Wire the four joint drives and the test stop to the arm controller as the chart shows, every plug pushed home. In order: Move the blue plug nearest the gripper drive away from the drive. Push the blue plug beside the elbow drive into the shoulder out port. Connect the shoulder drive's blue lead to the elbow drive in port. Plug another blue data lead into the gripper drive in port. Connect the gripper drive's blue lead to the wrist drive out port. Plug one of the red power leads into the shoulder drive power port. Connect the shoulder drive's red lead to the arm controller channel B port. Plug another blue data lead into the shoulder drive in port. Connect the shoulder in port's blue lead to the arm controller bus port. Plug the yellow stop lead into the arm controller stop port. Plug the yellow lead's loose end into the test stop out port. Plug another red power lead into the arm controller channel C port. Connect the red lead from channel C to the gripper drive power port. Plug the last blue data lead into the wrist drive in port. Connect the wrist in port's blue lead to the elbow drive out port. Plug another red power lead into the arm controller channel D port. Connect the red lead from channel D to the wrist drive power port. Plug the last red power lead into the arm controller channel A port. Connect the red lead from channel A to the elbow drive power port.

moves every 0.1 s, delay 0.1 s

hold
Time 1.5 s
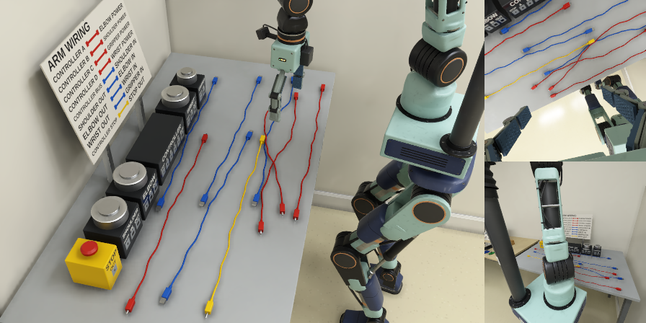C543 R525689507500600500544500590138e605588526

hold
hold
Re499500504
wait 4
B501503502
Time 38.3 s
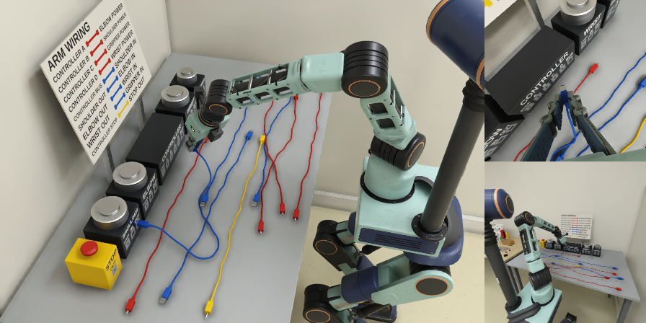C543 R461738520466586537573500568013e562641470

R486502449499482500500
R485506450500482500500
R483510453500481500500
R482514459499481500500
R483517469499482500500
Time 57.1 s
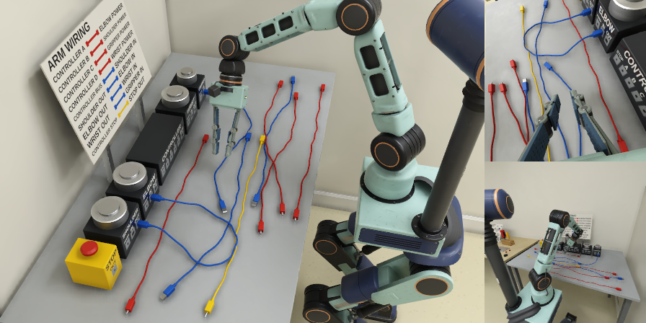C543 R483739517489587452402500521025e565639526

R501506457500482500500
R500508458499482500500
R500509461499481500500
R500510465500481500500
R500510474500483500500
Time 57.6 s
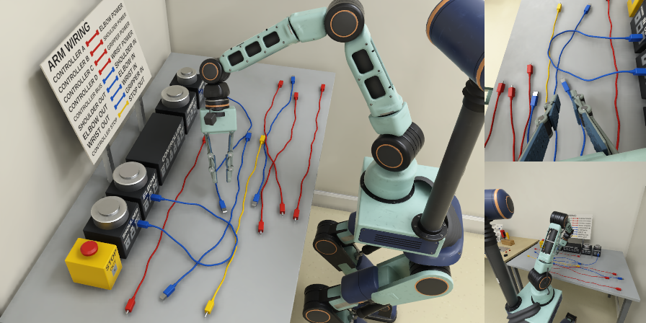C543 R483744495507587451401500486025e556643524

R499508482500486500500
R499505491500492500500
hold
hold
hold
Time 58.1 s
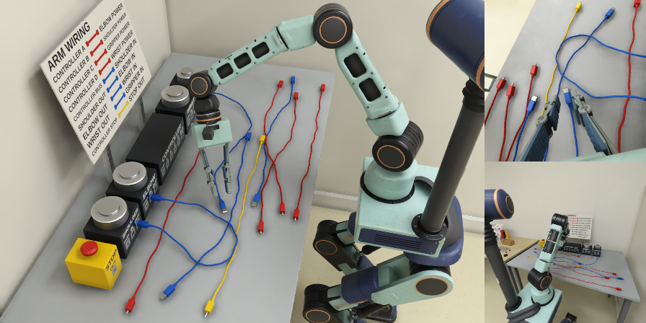C543 R483746490514587452404501473025e551645524

R500510499499501500500
R500520497
R500522498499501501500
R501517499
R500511500
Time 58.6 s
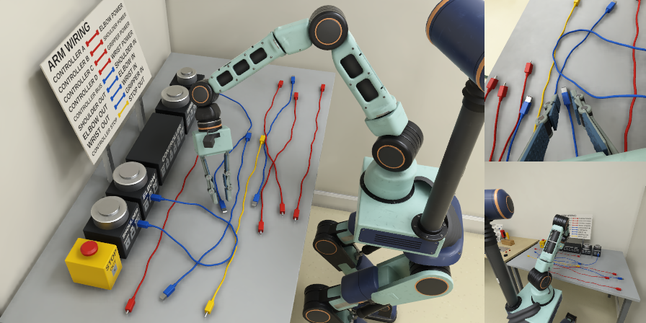C543 R483753489513586451403499474025e549647526

R500506500
hold
hold
R500500500500500500475
hold
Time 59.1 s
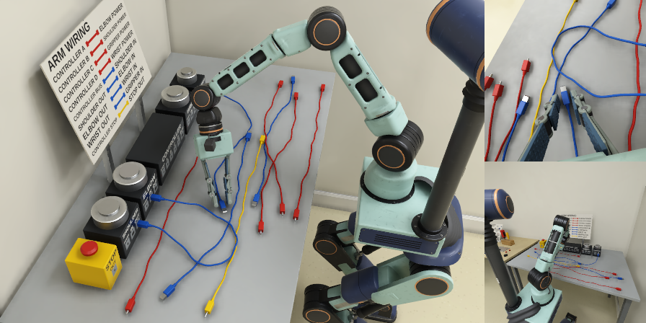C543 R483756489512586451403499474025e548648526

hold
hold
hold
hold
hold
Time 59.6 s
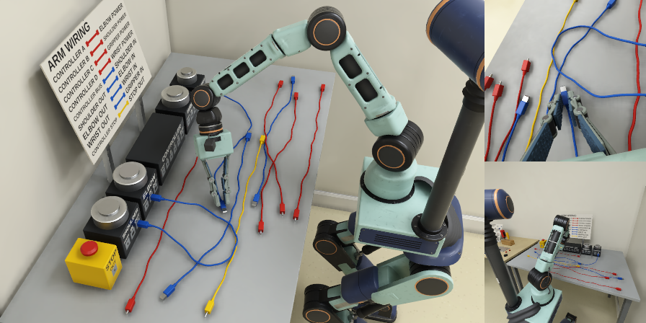C543 R483756489512586451403499474013e548648526

hold
R500493502500507500500
R500486505500513500500
R501479510500516500500
R500476516500518499500
R499475523500519499500
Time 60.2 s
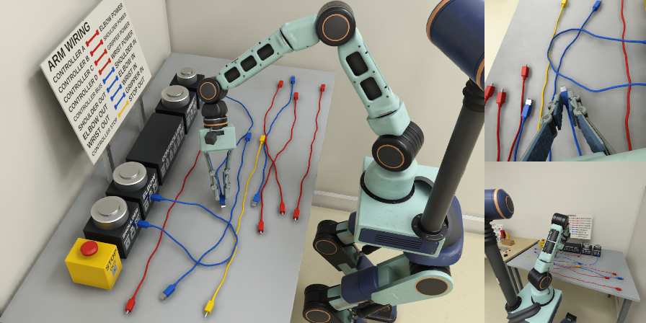C543 R483750491504586450401499490013e555644525

R498478528500518500500
R498483532500518500500
R497487534500519500500
R497492536500519499500
R497496535500518499500
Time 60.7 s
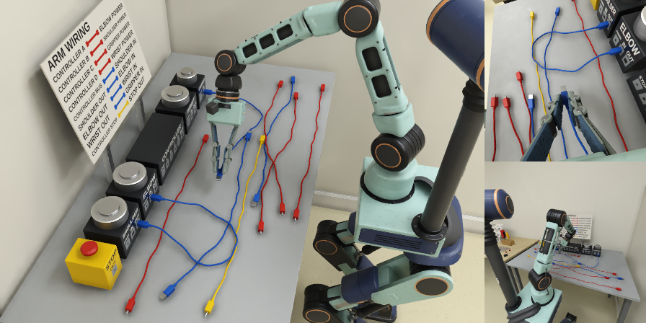C543 R482739509485586452404499529013e568637523

R496498536500519500500
R497499536501519500500
R497499536501519500500
R497500536501519500500
R497501536500519500500
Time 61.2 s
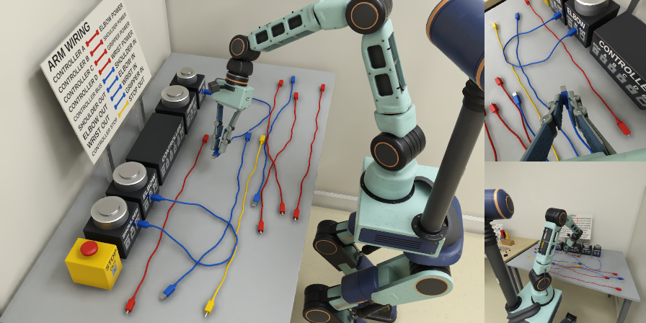C543 R481738529470587460420500561013e572635524

R496501536500519500500
R496500536500519500500
R496500536501519500500
R496500536501519500500
R496501535500518500500
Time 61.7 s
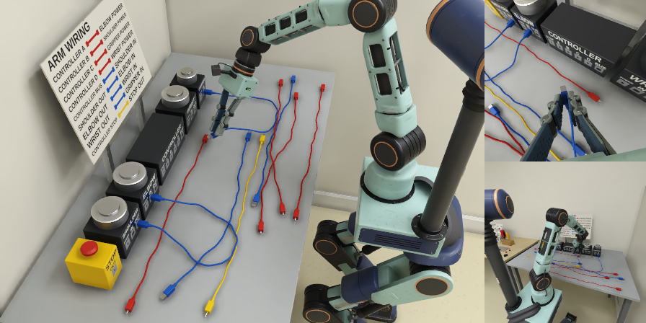C543 R479738549458587473447500585013e574635525

R496502536500519500500
R495502535501519500500
R494503535501519500500
R493505534501518500500
R491509534500519500500
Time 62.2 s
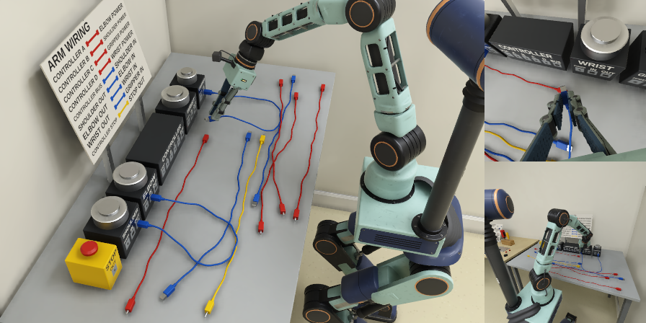C543 R477740568451587489479500598013e572637528

R489511531500519500500
R489513526501519500500
R490513521501519500500
R492511514501517500500
R494509508501514501500
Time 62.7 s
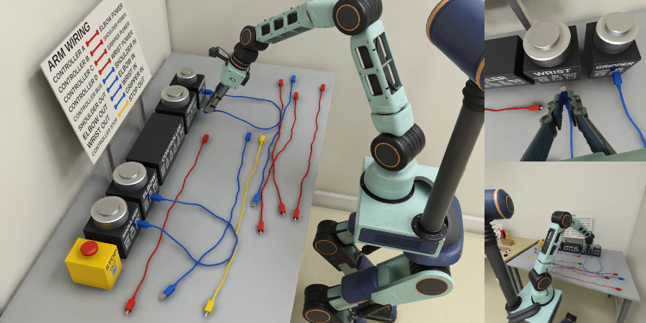C543 R472745582451587505511501599013e565640530

R496505503501508501500
R499501501500503500500
hold
hold
R497501502
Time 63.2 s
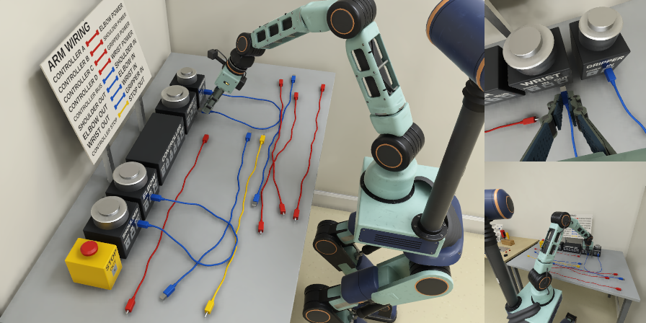C543 R471748584451587512525500597013e563640528

R495502503
R494502503
R494500502
R491499502
R490500502
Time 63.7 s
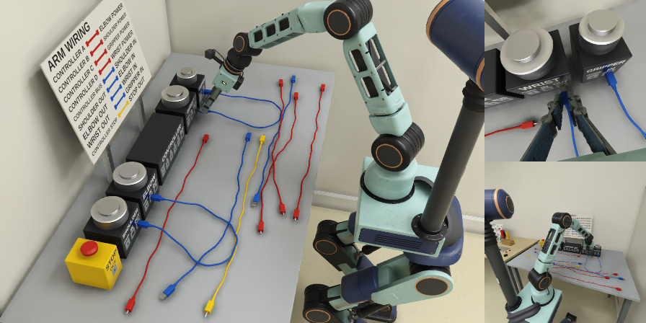C543 R468748585451587512524500597013e560642529

R492500501
R495500501
hold
hold
R494501501
R491502502
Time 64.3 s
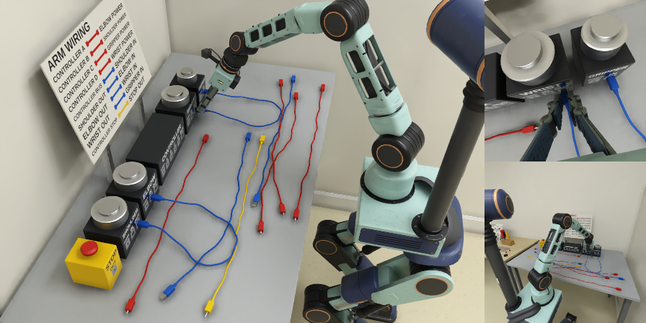C543 R466748586452587512524500597013e559643530

R490502503
R489503503
hold
hold
R497501501
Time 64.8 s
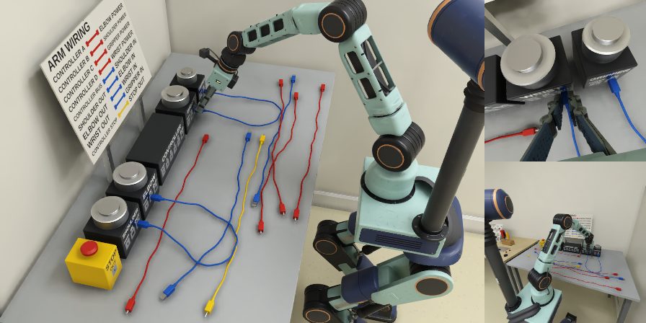C543 R465748586452587511524501597013e557644530

R501500500
R502500500
hold
hold
R501500500500500500512
hold
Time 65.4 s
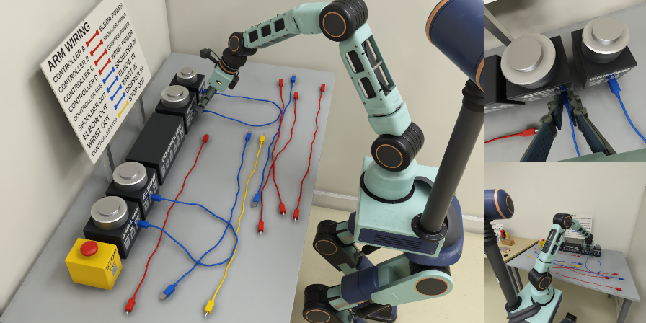C543 R465748586451586512524500597013e559643530

hold
hold
hold
hold
R508490496500496500500
R516481490500491500500
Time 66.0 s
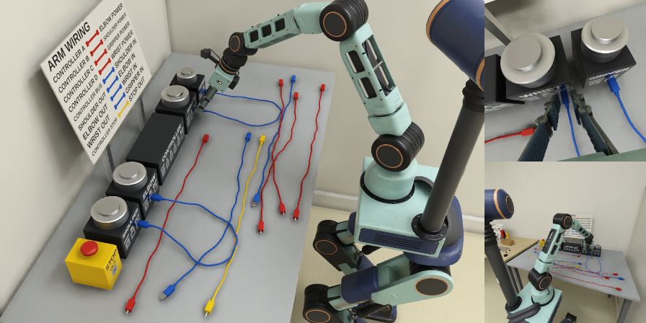C543 R466748586451586512524500597025e560642529

R518476478500489500500
R514479465500488499500
R507484455500487499500
R500490450499487500500
R494496447499488500500
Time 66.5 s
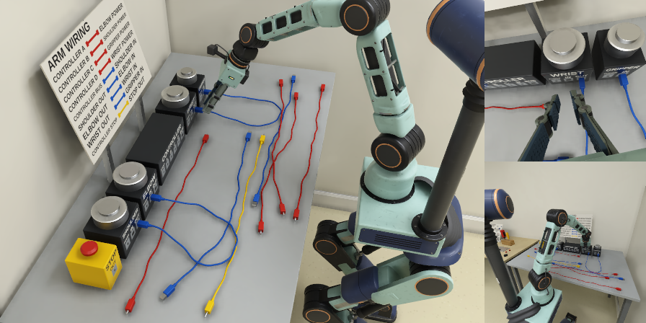C543 R472737569450586501502500600025e571635522

R492499446500487499500
R490500447500487499500
R489501447499487500500
R489501447499487500500
R488501446500487500500
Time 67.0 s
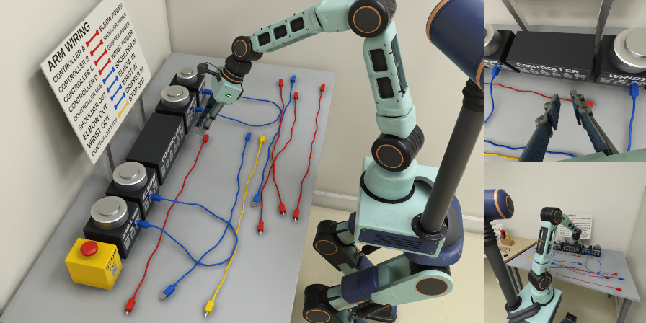C543 R466737540451587489479500598025e571634516

R488501447500488500500
R489501448499488500500
R489501448499487500500
R489501447500487500500
R489501447500488500500
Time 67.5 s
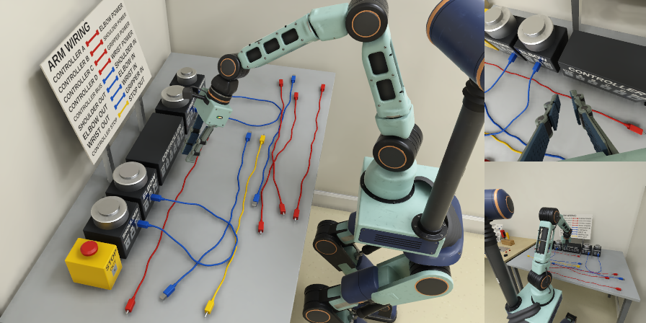C543 R459737511455587478456500590025e566635512

R488500447500488500500
R488501447499487500500e483506490
R488501447499487500500
R489501447500488501500
R489501448500488501500
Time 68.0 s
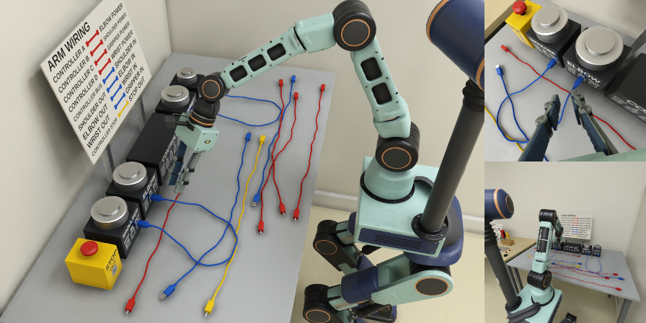C543 R453738484462587469438500578025e559638508

R489501447500487500500
R488501447499487500500
R488501447499488500500
R488501447500488501500
R488502447500488501500
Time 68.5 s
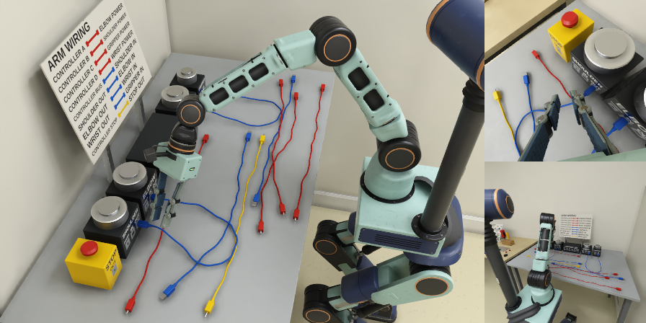C543 R445739453471587460420501560025e544646500

R487503447499487500500
R485505448499488500500
R485507449499488501500
R485509453499488501500
R485511460500488501500
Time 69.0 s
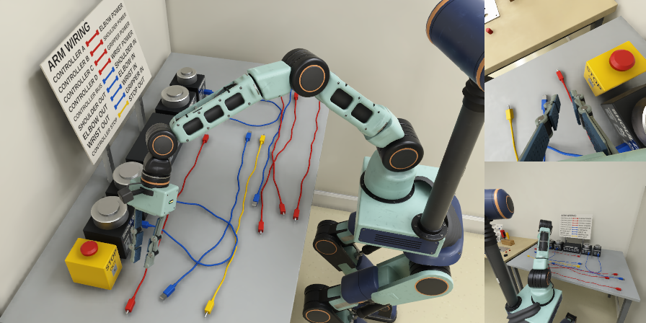C543 R437741424481587455408501539025e528663488

R486511470500489501500
R489510479499491501500
R494505490499495501500
hold
hold
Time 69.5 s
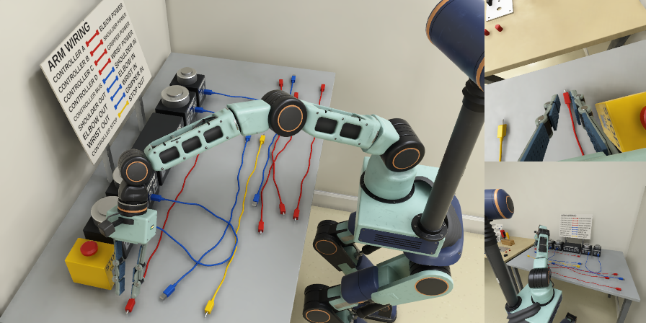C543 R432746413488587452403500524025e521677481

R499500500
hold
hold
R501511500499500500500
R501521499
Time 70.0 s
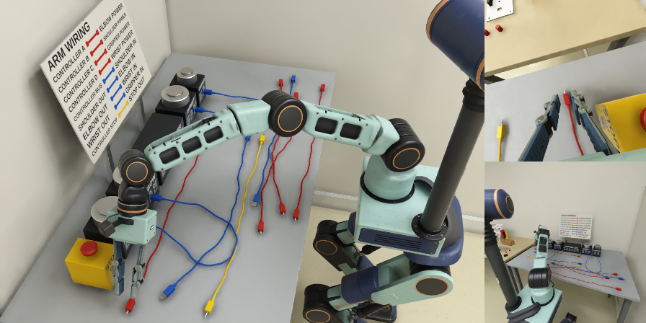C543 R432746412488587452403500524025e520677482

R500523499
R500518499
R500511500
R500506500
hold
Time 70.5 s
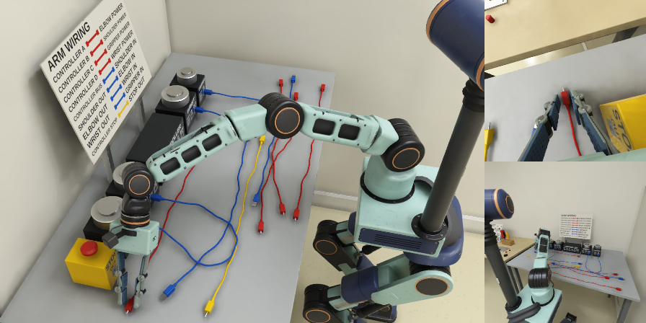C543 R432755412488587451403500524025e519679482

hold
hold
R500500500500500500475
hold
hold
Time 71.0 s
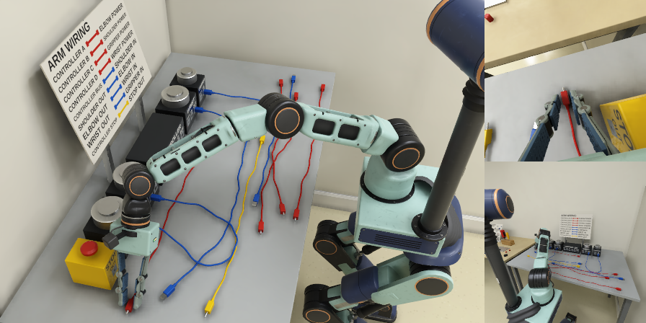C543 R432756412488587451403500524014e519680482

hold
hold
hold
hold
hold
R501495501500506500500
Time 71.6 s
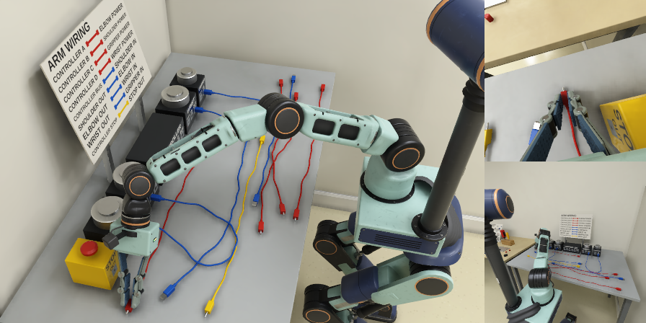C543 R432756412488587451403500524013e519680482

R502490502500513500500
R504484504500518500500
R504481505500519500500
R505479508500519500500
R505478510501520500500
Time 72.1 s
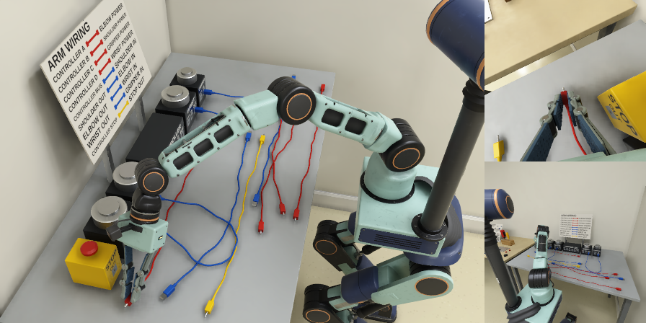C543 R433750413476586455412500547013e526667482

R505480513501519500500
R505482515501519500500
R505486519500520500500
R505489520500520499500
R505494522501519499500
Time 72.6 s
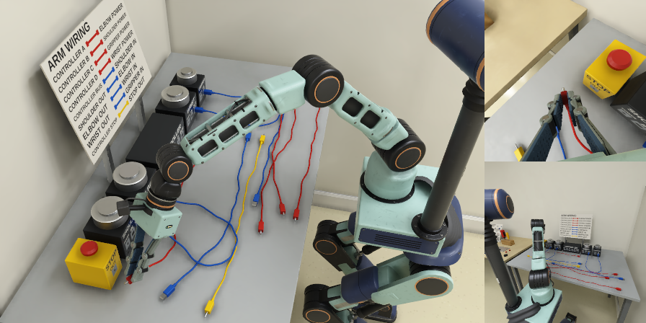C543 R436740421461586467435500576013e539653479

R505498523501519500500
R504500523501520500500
R502502523501520500500
R500506522501520500500
R500509522500520500500
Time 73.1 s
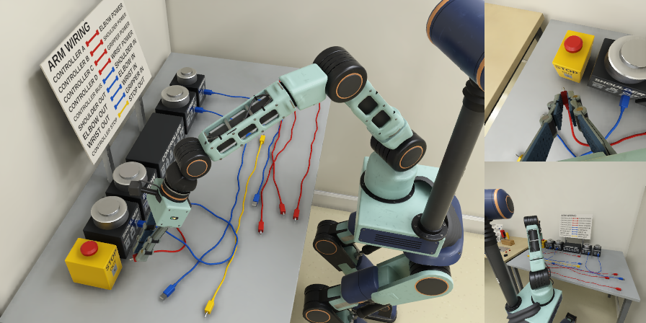C543 R439739435452586485470500595013e550647473

R498511520500520500500
R496513518501520500500
R494514514501520500500
R494513511500519500500
R495511508500517500500e499515476
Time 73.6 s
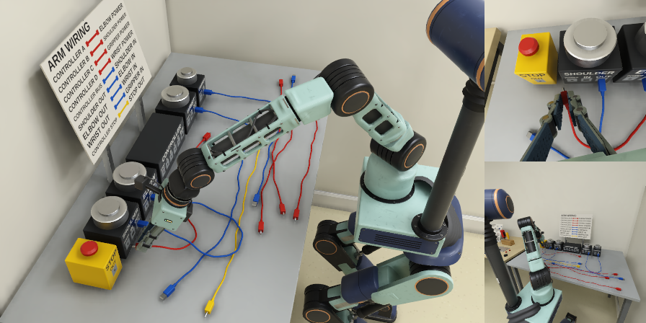C543 R437745443450586502504500600013e550650465

R496507504501514500500e499514479
R499504501501509500500
hold
hold
R500499500
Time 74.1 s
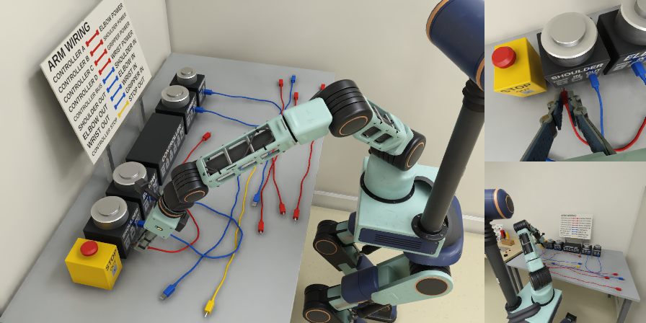C543 R436748446451586513525500597013e549655457

hold
hold
R497501501
R495501502
R494501502
R494501502
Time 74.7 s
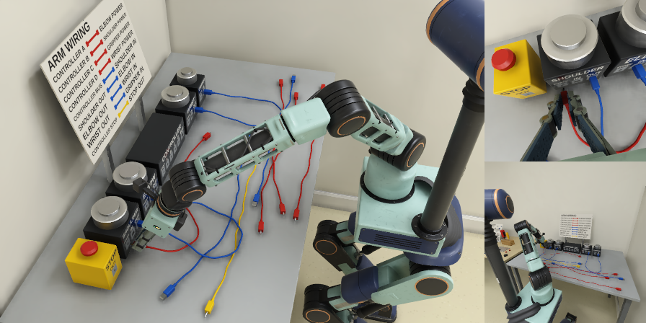C543 R434748446451587512524500597013e549656457

R491501502
R490500502
R491499502
hold
hold
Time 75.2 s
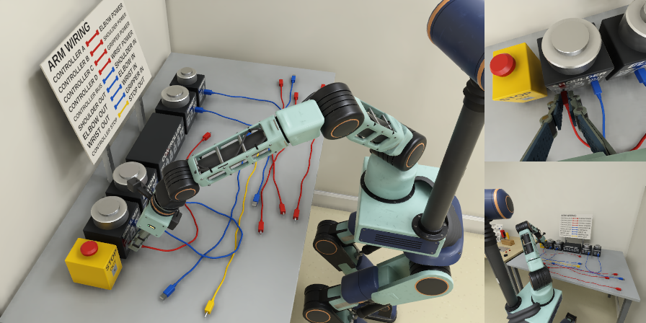C543 R432749447453587512524499597013e546658458

hold
R492501502
R490501502
R489502503
R490502502
hold
R492502502
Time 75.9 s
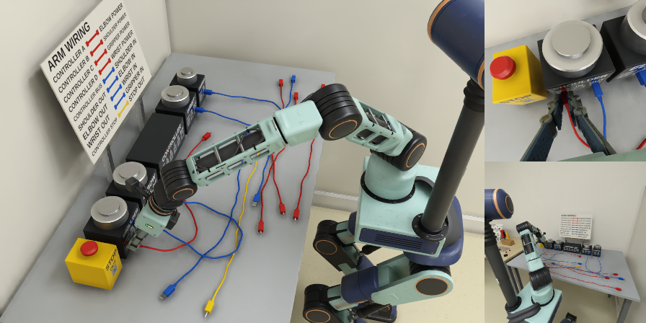C543 R431749447453587512524499597013e544659458

hold
hold
R496501501
R500500500
R501499500
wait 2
R501499500500500500512
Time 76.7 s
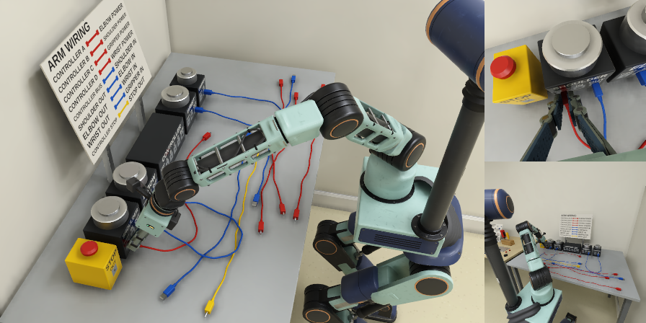C543 R431749447452587512524500597013e545658458

hold
hold
hold
hold
hold
R508491501500507500500
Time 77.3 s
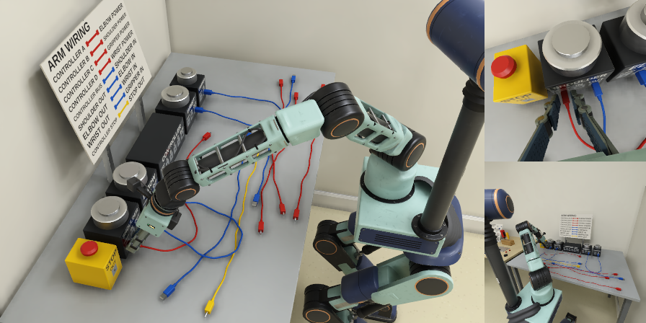C543 R431748447451587512524500597025e546658458

R517481503500513500500
R525476511500517501500
R527478525500519500500
R525484538500519500500
R521491546500519500500
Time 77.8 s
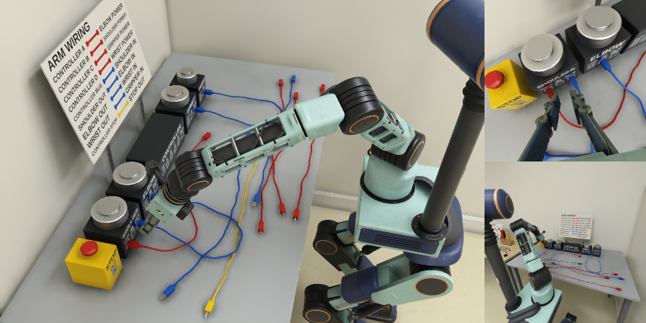C543 R443738457456586526552501585025e556651456

R518497551501520499500
R515499552501520499500
R513501552500520499500
R513501552500519500500
R513502553501519500500
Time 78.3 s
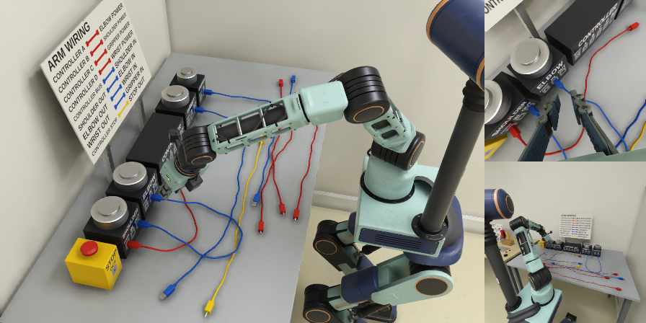C543 R452737482468587538577501564025e558649458

R513502553501519499500e493503502
R513502552500519499500
R513501552500519500500
R513501554501520500500
R513502553501520500500
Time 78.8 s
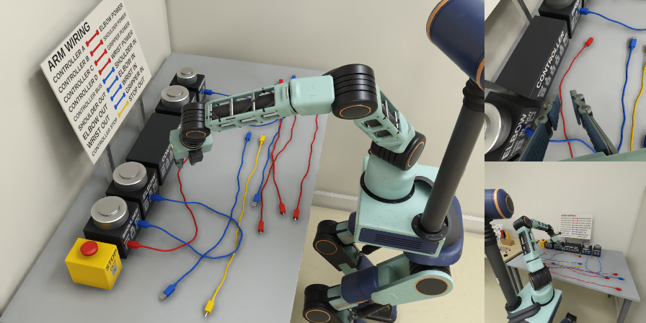C543 R460738511483587547595501532025e554649462

R512503552500519500500
R512503553500519500500
R511505554500519500500
R511507552501519500500
R509510548501519500500
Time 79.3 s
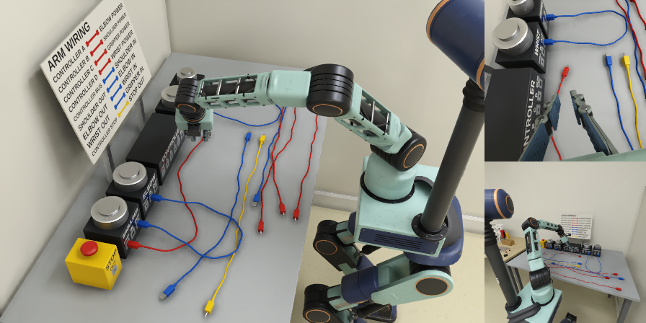C543 R467740540502587550600500496025e544653469

R507512543500519500500
R503512533500517500500
R502510523501514500500
R501506511501508500500
R500501504
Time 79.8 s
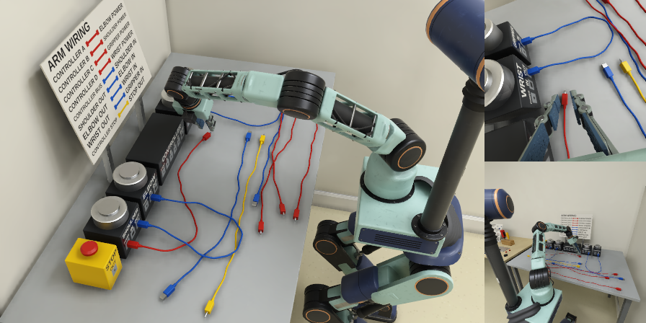C543 R470746558517586547594500466025e530663478

hold
hold
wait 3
R500499500
hold
hold
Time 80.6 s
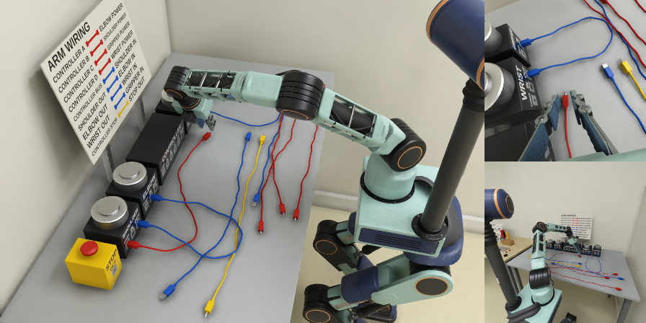C543 R470746558517586547594500465025e530664479

hold
R498511500
R495521500499501500500
R496523501
R498518501
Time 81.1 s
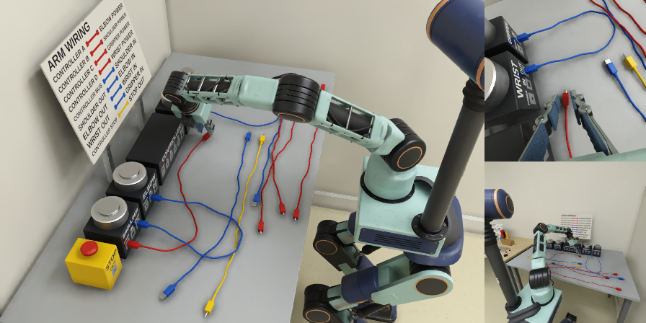C543 R468752559518587546593500464025e527667480

R499512499
R500507499
hold
R500500500
hold
R500500500500500500475
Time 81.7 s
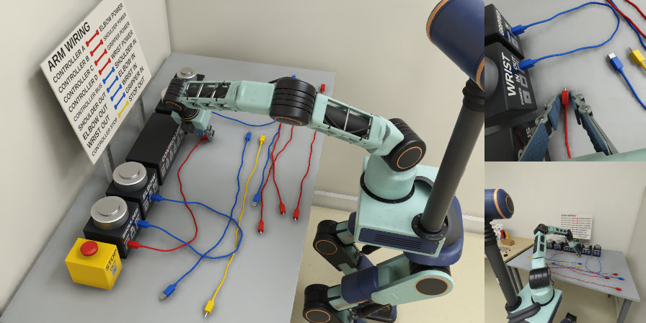C543 R468756558518587546593500464025e526669480

R500500500
hold
hold
hold
hold
